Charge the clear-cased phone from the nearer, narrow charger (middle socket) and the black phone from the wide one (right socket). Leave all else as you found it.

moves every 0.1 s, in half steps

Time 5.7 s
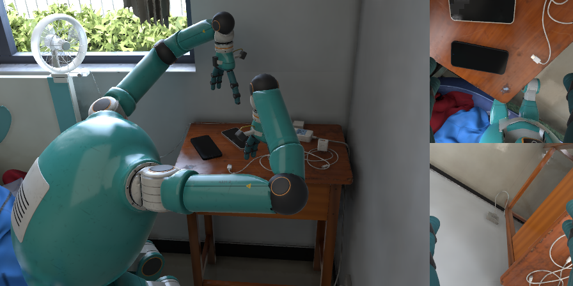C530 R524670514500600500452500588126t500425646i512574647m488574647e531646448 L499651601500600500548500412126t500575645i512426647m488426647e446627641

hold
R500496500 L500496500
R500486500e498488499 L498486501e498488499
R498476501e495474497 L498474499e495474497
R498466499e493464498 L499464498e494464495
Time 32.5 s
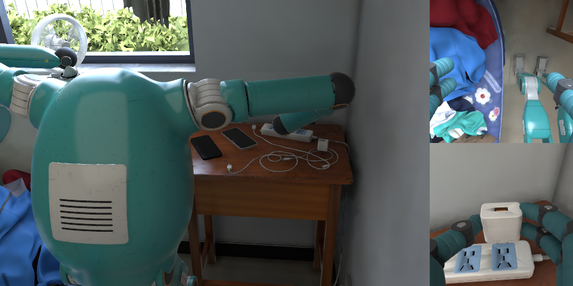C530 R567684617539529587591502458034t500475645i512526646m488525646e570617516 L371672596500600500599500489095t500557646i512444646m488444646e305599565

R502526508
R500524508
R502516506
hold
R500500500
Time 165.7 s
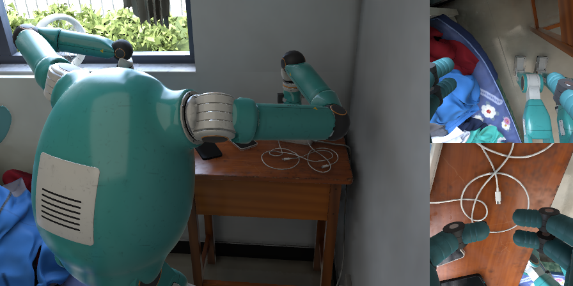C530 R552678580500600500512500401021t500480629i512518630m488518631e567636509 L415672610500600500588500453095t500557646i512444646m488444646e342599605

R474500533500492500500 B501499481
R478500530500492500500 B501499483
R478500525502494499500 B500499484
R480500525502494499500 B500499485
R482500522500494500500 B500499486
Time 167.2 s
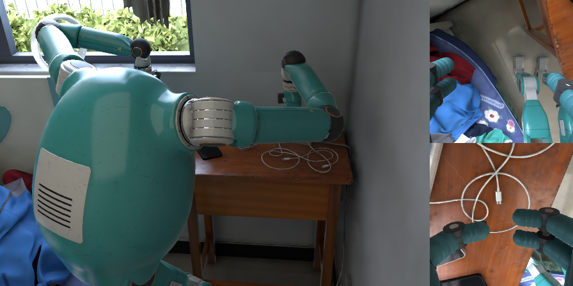C530 R552678580500600500512500401021t500480629i512518630m488518631e563637509 L429672612500600500582500443095t500557646i512444646m488444646e356599615

R499570504500502500500e500510494 L588518507500466500500
R502576506 L605522510500460500500
R501564504 L603518510500458500500
R498550501 L600518507500458500500
R498540501 L602518507502460499500
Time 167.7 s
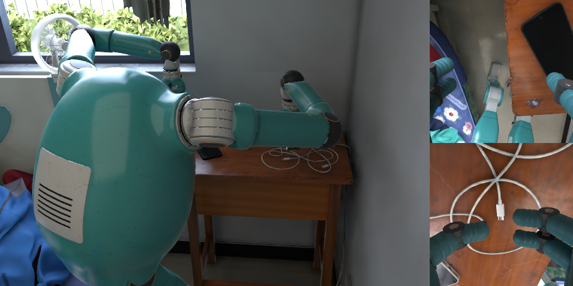C530 R551696581500600500511500401021t500480629i512518630m488518631e562642508 L456677614500600499597500477095t500557646i512444646m488444646e383608625

R500536500 L604518506502460499500
R500532500 L602518507500460500500e601516501
R500520500 L600518507499460498500
L600520507501460498500
L603520509502460499500
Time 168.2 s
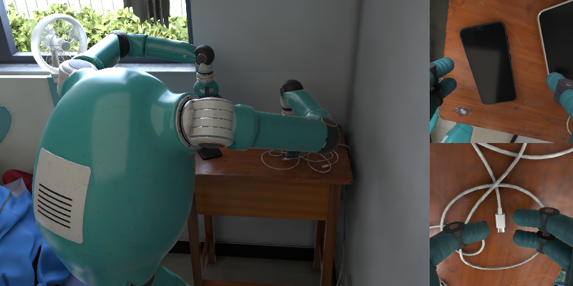C530 R551702581500600500511500401021t500480629i512518630m488518631e561644507 L484682616500600499599501516095t500557646i512444646m488444646e411614625

L603520510502460499500
L595520509502462499500
L583524506501466498500
L556532504501478498500
L528540502502488499500
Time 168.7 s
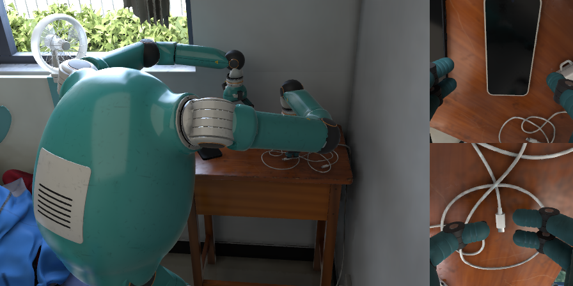C530 R552702581500600500511500401021t500480629i512518630m488518631e561644507 L508689618499600499589501547095t500557646i512444646m488444646e434620616

L509544502
L502542499
L500528500
hold
hold
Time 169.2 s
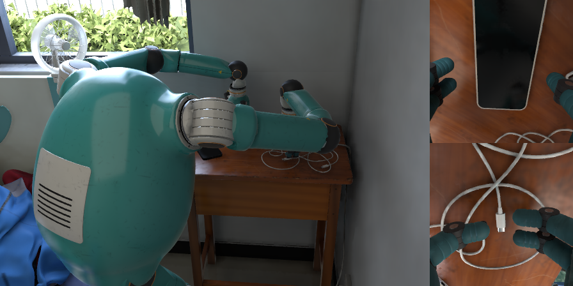C530 R551702581500600500511500401021t500480629i512518630m488518631e561644507 L509698618500600500587500548095t500557646i512444646m488444646e436624615

hold
R500508500 L501508502
R500516500 L501518504
R498520501 L504522505500502500500
R498518501 L504520505
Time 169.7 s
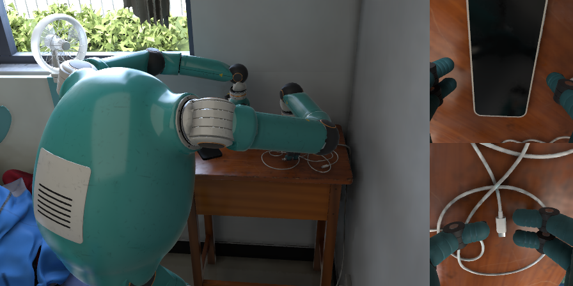C530 R551705582500600500511500401021t500480629i512518630m488518631e561646507 L510701619500600500588500548095t500557646i512444646m488444646e437626614

R500518500 L503520503
R502518499 L503520503
L502512501
L501504502
hold
R500500500 Lt500493500i500506500m500506500
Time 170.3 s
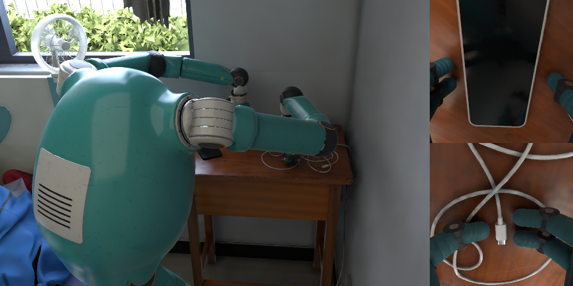C530 R551708582500600500511500401021t500480629i512518630m488518631e560647507 L510704620500600500588500548095t500557646i512444646m488444646e438628613

hold
Li500506500m500506500
Lt500499500i500506500m500506500
Li500506500m500506500
Lt500499500i500506500m500506500
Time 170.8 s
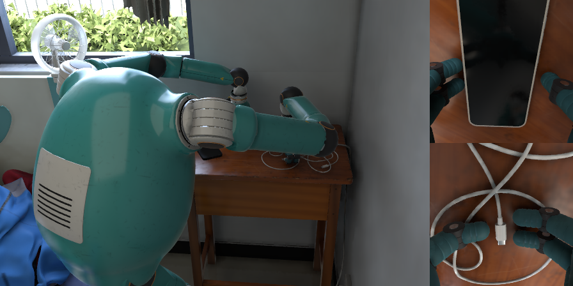C530 R551708582500600500511500401021t500480629i512518630m488518631e560647507 L510704620500600500588500548080t500551646i512453646m488453646e438628613

Lt500497500i500506501m500506501
Lt500496500i500500501m500506500
Lt500496500i500499500m500505500
Lt500496500m500499500
Li500504500m500504500
Lt500485499i500513499m500513499
Lt500474496i500522498m500523497
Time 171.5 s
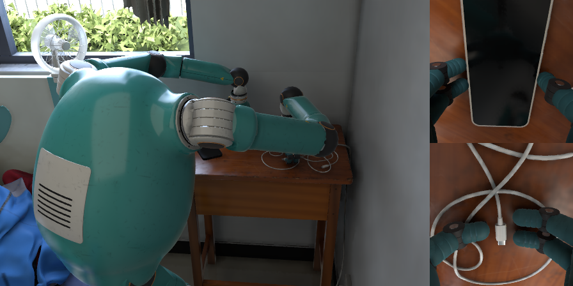C530 R551708581500600500511500401021t500480629i512518630m488518631e560647507 L510704620500600500588500548072t500546646i512457647m488457647e438628613

Lt500470494i500523496m500525495
Lt500468493i500524496m500527495
Lt500468493
hold
Li500524496
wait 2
Rt500505500i500495500m500495500
hold
Rt500505500i500495500m500495500
Rt500503500i500495500m500495500
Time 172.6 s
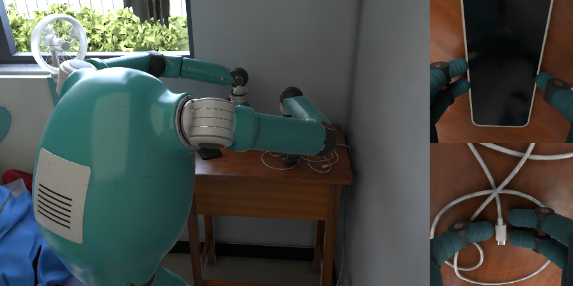C530 R551708581500600500511500401013t500484629i512515631m488515631e560647507 L510704620500600500588500548068t500545645i512459647m488459647e438628613

Rt500503500i500495500m500495500
Rt500503500i500495500m500495500
Rt500503500i500495500m500495500
Rt500499500i500495500m500500499
Ri500495500m500500499
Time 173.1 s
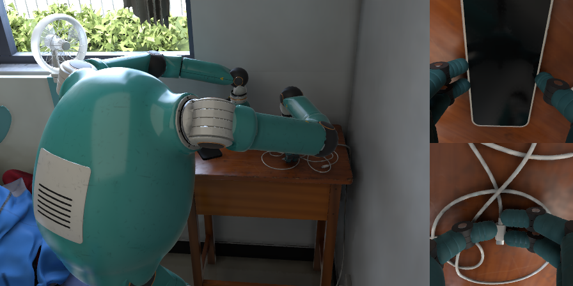C530 R551708582500600500511500401004t500487630i512507631m488510631e560647507 L510704620500600500588500548068t500545645i512459647m488459647e438628613

Ri500495500
Ri500495500
Rt500502499i500499499m500499500
Rt500505498i500498498m500497499
hold
